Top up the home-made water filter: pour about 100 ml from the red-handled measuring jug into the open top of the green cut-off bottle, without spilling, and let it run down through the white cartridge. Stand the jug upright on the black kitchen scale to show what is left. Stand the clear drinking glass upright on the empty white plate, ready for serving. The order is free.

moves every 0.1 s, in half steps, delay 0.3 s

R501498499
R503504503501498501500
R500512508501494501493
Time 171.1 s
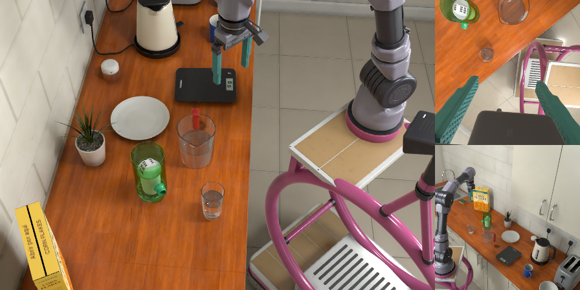C552 R512739493500600500576500566080e601688530

R499528521504490504500
R495546534506482508492
R494568547507474510500
R492586561509468514492
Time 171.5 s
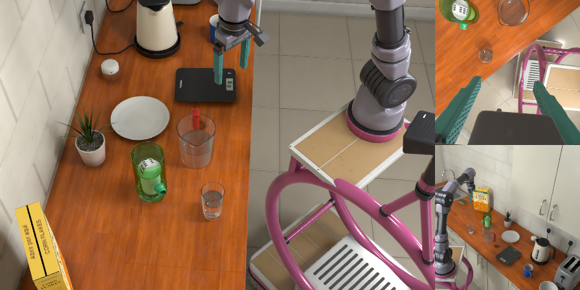C552 R512741495499600501574500568073e602688530

R492596567510464515500
R491600568509464517492
R488602568508462518500
R489600570506462520492
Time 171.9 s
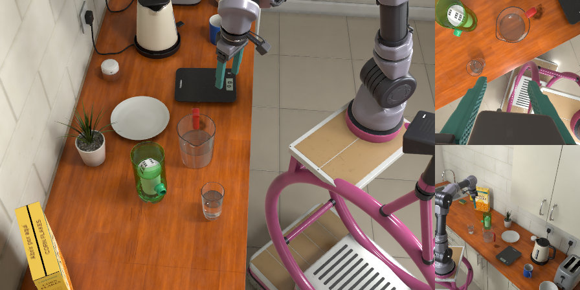C552 R510760507489599506556501583057e608686534

R491600568506462520500
R489600567506462520492
R488600565503464520500
R489598564501464520495
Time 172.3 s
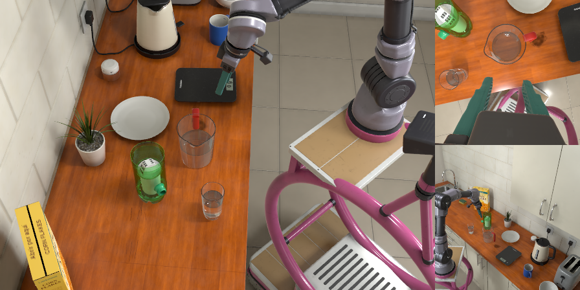C552 R508779520476597506534502594041e611685537

R492588558500468517500
R493572548499472516500
R494552533500480511500
R496532521500488508500
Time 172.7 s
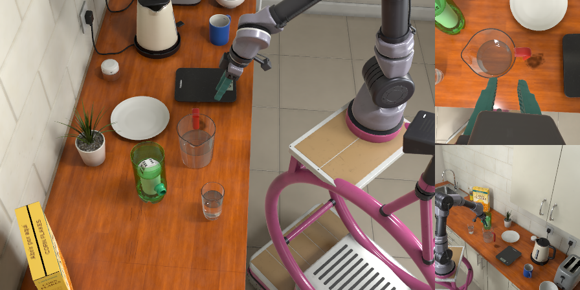C552 R505800534463593500508504600028e609685540

R499516510500492506500
hold
R501498499500500500500
hold
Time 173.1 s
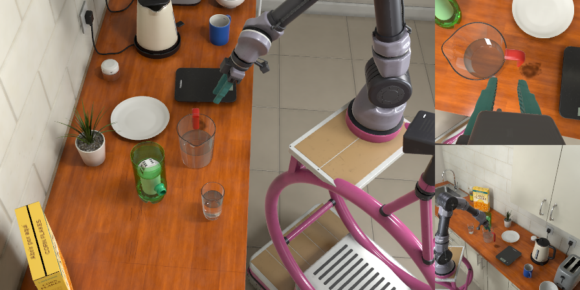C552 R504811540457590494495504600028e603687544

hold
hold
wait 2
R501496496
hold
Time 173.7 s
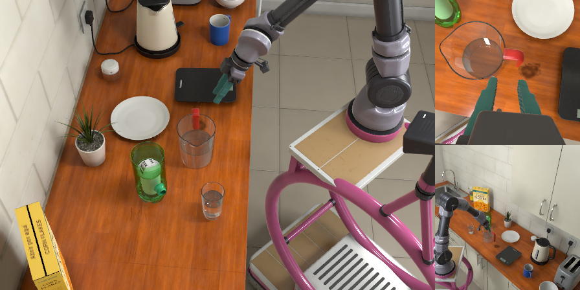C552 R504811541456590494494504600028e602687545

hold
R500500500
R499506501
R494514506
R485532513
R478548520500498500500
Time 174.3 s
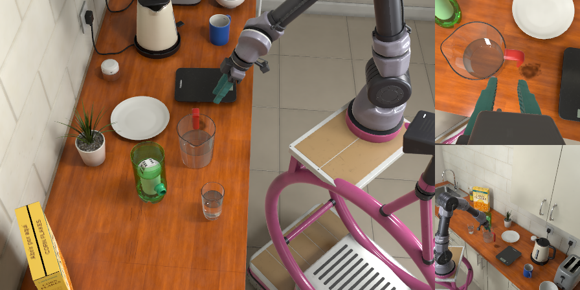C552 R504811541456590494494504600028e603687545

R471562522
R468570522500498500500
R465574514
R463574507
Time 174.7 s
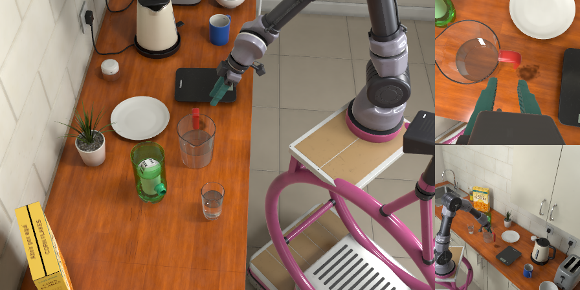C552 R501817543457590494494504600028e595689548

R467568497
R469562495
R476552494
R480544495
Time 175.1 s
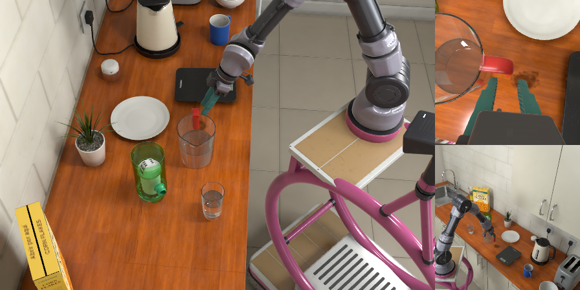C552 R493833547457590493493504600028e579697553

R486530498
R490520499
R496508499
hold
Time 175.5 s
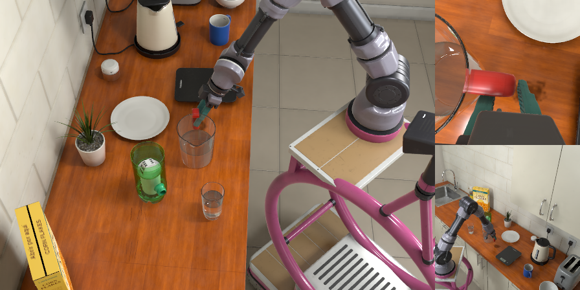C552 R488845546457590493493504600028e567705555

hold
hold
hold
R501498499500500500472
